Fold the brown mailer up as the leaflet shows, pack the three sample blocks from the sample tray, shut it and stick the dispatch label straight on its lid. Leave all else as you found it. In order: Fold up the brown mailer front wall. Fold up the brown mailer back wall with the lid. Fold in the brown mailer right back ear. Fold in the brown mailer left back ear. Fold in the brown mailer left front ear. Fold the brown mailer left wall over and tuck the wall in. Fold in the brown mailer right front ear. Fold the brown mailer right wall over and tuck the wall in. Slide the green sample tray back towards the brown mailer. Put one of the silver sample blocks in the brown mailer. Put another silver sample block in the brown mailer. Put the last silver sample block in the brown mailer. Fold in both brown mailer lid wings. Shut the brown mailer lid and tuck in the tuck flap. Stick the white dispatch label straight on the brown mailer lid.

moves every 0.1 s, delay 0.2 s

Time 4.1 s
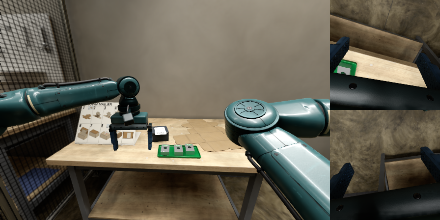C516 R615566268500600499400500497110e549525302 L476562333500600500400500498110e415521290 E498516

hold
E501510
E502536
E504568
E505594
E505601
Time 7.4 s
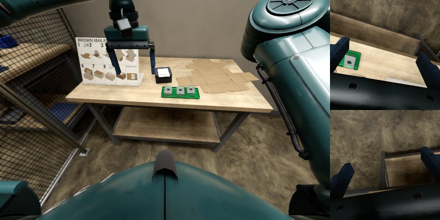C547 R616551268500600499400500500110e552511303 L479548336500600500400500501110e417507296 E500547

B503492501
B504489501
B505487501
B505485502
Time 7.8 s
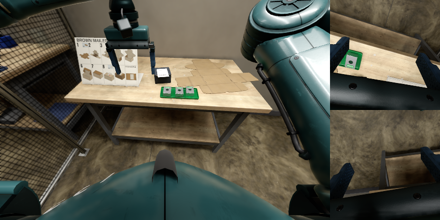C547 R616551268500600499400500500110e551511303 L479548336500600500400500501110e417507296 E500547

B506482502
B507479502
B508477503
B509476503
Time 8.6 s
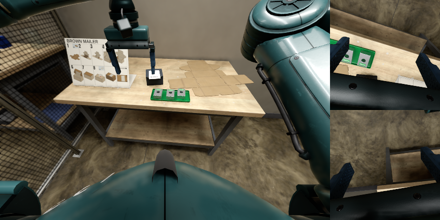C547 R616551268500600499400500500110e552511303 L479548336500600500400500501110e417507296 E500547

B512466504
B513465504
B513464504
B513464504
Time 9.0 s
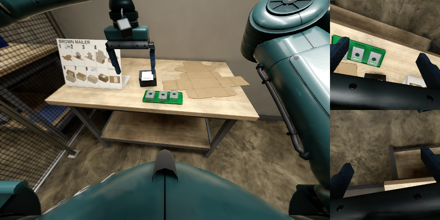C547 R616551268500600499400500500110e552511303 L479548336500600500400500501110e417507296 E500547

B513462504
B514461504
B514461504
B514461505
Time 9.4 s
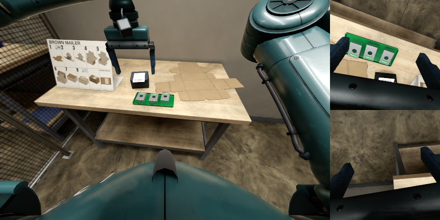C547 R616551268500600499400500500110e550511303 L479548336500600500400500501110e415507295 E500547

B514460505
B515460505
B515460504
B514460504
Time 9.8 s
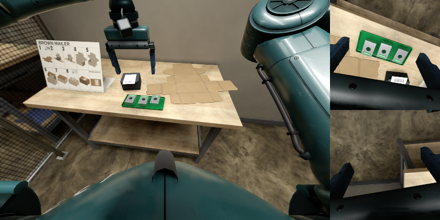C547 R616551268500600499400500500110e550511303 L479548336500600500400500501110e415507295 E500547

B513461504
B514462505
B514462505
B513463504
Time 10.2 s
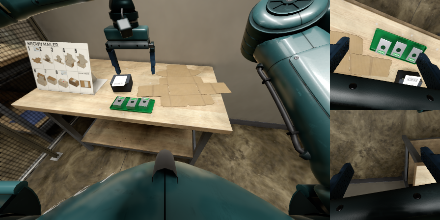C547 R616551268500600499400500500110e552511304 L479548336500600500400500501110e417507296 E500547

B513464504
B512466504
B512467504
B511468503
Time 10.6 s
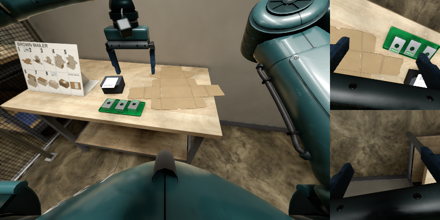C547 R616551268500600499400500500110e552511303 L479548336500600500400500501110e417507296 E500547

B511470503
B510471503
B509473503
B509476503
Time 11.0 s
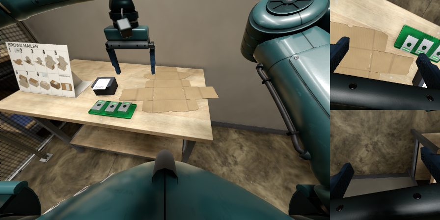C547 R616551268500600499400500500110e552511303 L479548336500600500400500501110e417507296 E500547

B508478503
B507480503
B506482502
B506485501
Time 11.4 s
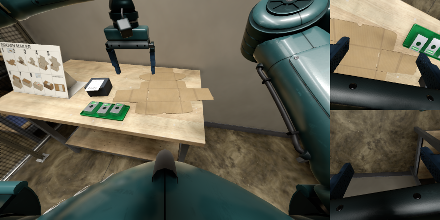C547 R616551268500600499400500500110e552511303 L479548336500600500400500501110e417507296 E500547

B505487501
B504489502
B503492501
B502495501
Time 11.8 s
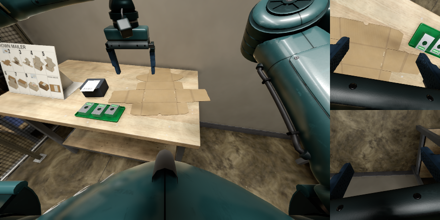C547 R616551268500600499400500500110e552511303 L479548336500600500400500501110e417507296 E500547

B501497500
hold
hold
hold
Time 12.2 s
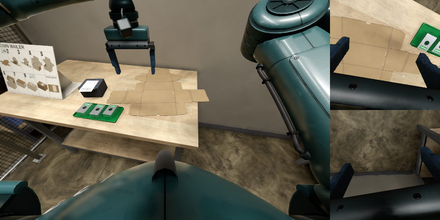C547 R616551268500600499400500500110e552511303 L479548336500600500400500501110e417507296 E500547

hold
L499502501500498500500
L497506503500494499500e496508502
L494513505499489498500e493516504
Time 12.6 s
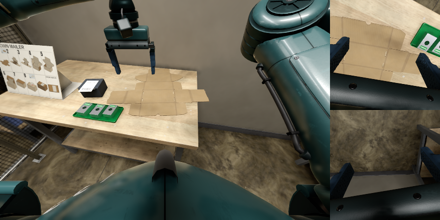C547 R616551268500600499400500500110e552511303 L479548336500600500400500500110e417507296 E500547

L490519507499484498500e489525505
L487525509499478498500e487532505
L483530510499472498500e485538504
L478535511498468498500e483542501
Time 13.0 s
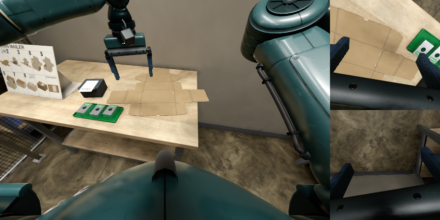C547 R616551268500600499400500500110e552511304 L475556339503600499403503476110e413517298 E500547

L474537510498465498500e483542498
L471539508498464499500e481543493
Re500500500 L469538506498463500500e482540490
L468536504498464501500e484537488
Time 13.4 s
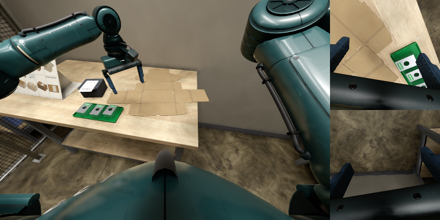C547 R616551268500600499400500500110e552511303 L466569343506600499423504436110e407530298 E500547

L469532502499468502500e486532487
L473527500499473503500e488526487
L478521499499479502500e491517490
L485514499499486502500e494510493
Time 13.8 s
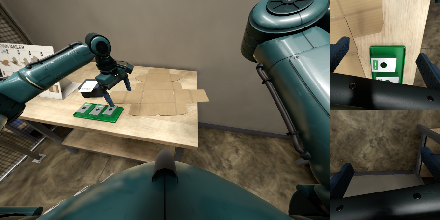C547 R616552268500600499400500500110e552511303 L452585345505600499464501407110e400547293 E500547

L492507499500493501500e497506496
hold
hold
L500500501500500500500
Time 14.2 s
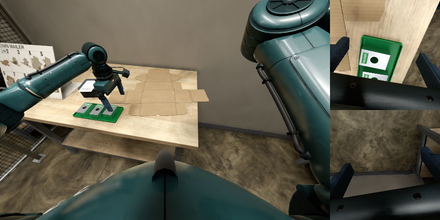C547 R616552268500600499400500500110e552511304 L447590345504600499482500402110e397552289 E500547

hold
hold
R501499498499500500500
R501498495497501499500
R502496491495501498500e503508503
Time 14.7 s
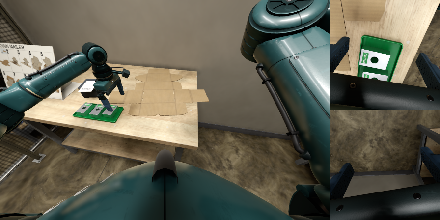C547 R616551268500600499400500500110e552511304 L447590345504600499482500402110e397552289 E500547

R503494488493501498500e505512505
R504493485491502497500e507514505
R503490481489503496500e507518506
R502486479486503496500e509521506
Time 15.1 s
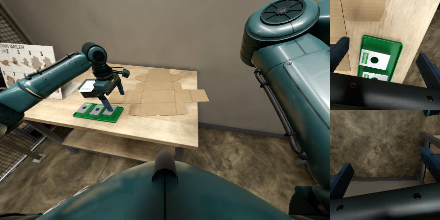C547 R617549262503599489400504502110e554516305 L447590345504600499482500402110e397552289 E500547

R501483477484503496500e510523506
R499479476482504495500e511527506
R496475476480505494500e513531505
R492470478479506493500e513534504
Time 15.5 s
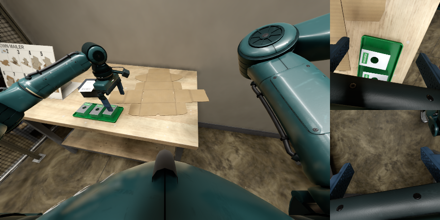C547 R618541253509594466401511505110e558526308 L447590345504600499482500402110e397552289 E500547

R488466481477507493500e514537503
R483464486475508492500e515541500
R477461491473509492500e514543498
R470461498472509491500e516545494
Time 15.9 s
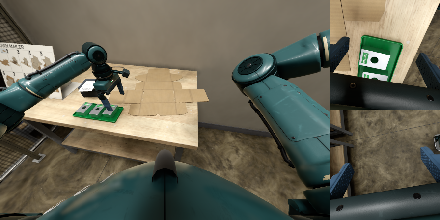C547 R612527245513575436404525509110e564542309 L447590345504600499482500402110e397552289 E500547

R463462507472510490500e516547491
R457466516471511489500e518548486
R450473523471512487500e519549482
R445483531471513485500e519548478
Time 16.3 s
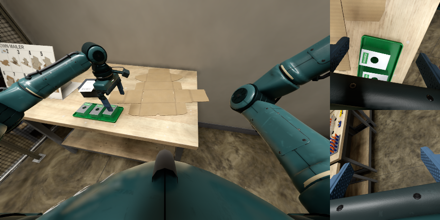C547 R596511248511540409410544509110e570561305 L447590345504600499482500402110e397552289 E500547

R439494537471513484500e519547473
R431508542472514485500e519544470
R424522542478519490500e517535471
R424530538488525499500e513521480
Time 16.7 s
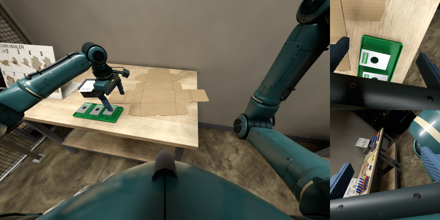C547 R570508263497498400424565501110e578581294 L447590345504600499482500402110e397552289 E500547

R430532534501528506500e509508491
R436532533511528508500e506499500
R440533533518526505500e504492505
R440537531522522498500e504486509
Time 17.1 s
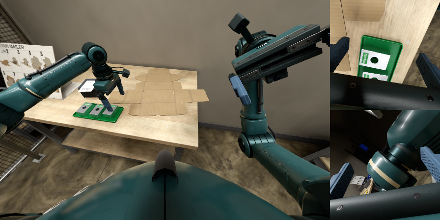C547 R539522279461492408426562526110e581587289 L447590345504600499482500402110e397552289 E500547

R441539524523516487500e504478515
R445540515522511479500e503472518
R453539510520509476500e503469518
R463540511520509475500e504468517
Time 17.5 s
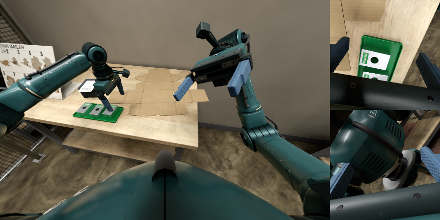C547 R517537289443523421442557558110e582582293 L447590345504600499482500402110e397552289 E500547

R473541514520508476500e504468515
R480541517520508478500e504470512
R487540520521508480500e504470510
R495538523521507481500e504470509
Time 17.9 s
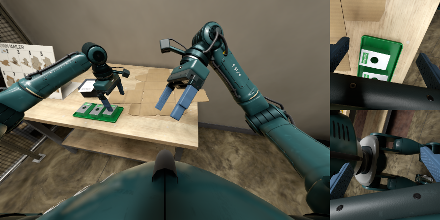C547 R503556294451563439470554579110e583569300 L447590345504600499482500402110e397552289 E500547

R501534525520506482500e504472507
R505530526519505483500e502474506
R508526527518504485500e503477504
R511523527517504487500e503477503
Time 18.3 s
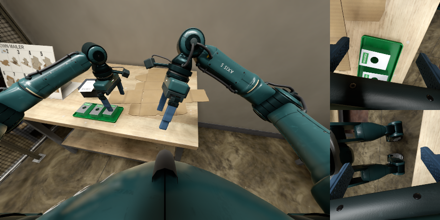C547 R502573306471591469493530595110e585554304 L447590345504600499482500402110e397552289 E500547

R513519526516503488500e503480502
R514514523514503489500e503484501
R513511521512502491500e501484501
R512509519511502492500e503487500
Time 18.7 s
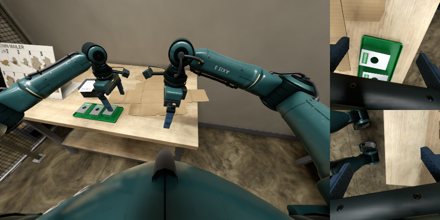C547 R507582317488599493501507600110e586546305 L447590345504600499482500402110e397552289 E500547

R511507516509501493500e502490500
R509504512507501495500e501492500
R507503509505501496500e501494500
R504501506e500496500
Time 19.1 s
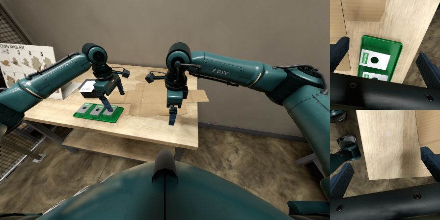C547 R512585324497600506503494600110e586542305 L447590345504600499482500402110e397552289 E500547

R502501503501500499500e500498500
hold
hold
hold
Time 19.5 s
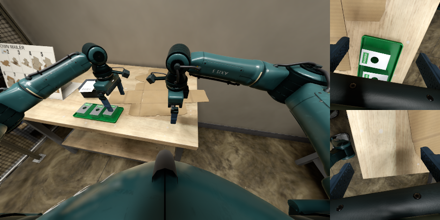C547 R513586326500600509503491600110e587540305 L447590345504600499482500402110e397553289 E500547

R500499500500500500460 L500519500500500500460
R500500500500500500460 L500538500500500500460
R499500500500500500460 L499546500500500500460
R500500500500500500464 L499543500500500500461
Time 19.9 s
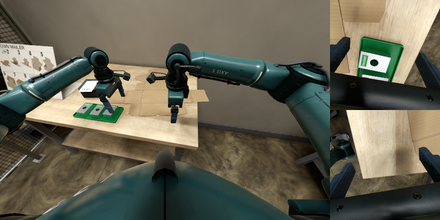C547 R513585326500600510503490599100e587540305 L447596345504600499482500402103e397554289 E500547

R500500500 L499532499
L499521500
L497513501
L495510500
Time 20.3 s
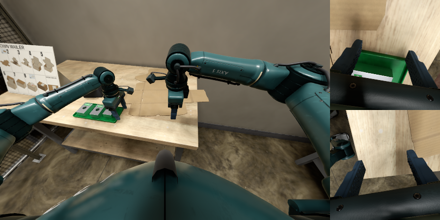C547 R513585326500600510503490599060e587540305 L446613345504600499482500402063e398562286 E500547

L488505501500499500500
L481501503
L473500504500499501500
L469500504500498501500
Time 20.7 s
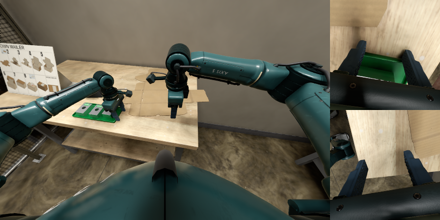C547 R513585326500600510503490599060e586540305 L441615346504600499483500402060e396562285 E500547

L468500504500498500500
L467500505500498500500e489492492
L467500505
L468500505500498500500
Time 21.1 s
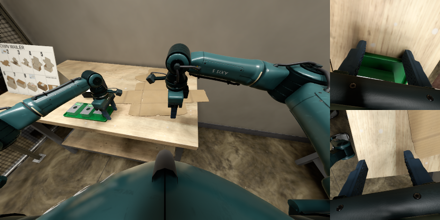C547 R513585326500600510503490599060e586540305 L428615347503600499485500401060e392560281 E500547

L468500504500498500500
L468500504
L468500505500498501500
L471500505
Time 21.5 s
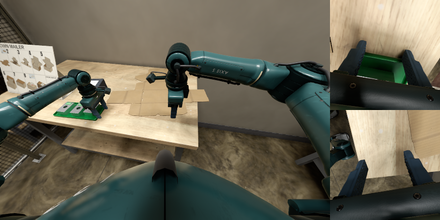C547 R513585326500600510503490599060e586540305 L414615349504600499487500401060e389558278 E500547

L475500503
L482499502501499500500
L493495501
L502489501
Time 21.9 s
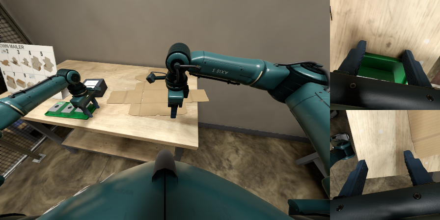C547 R513585326500600510503490599060e586540305 L404615351504600499489500401060e388557277 E500547

L507475501
L510464501
L521466506501499498500
L534477511502499495500e508493512
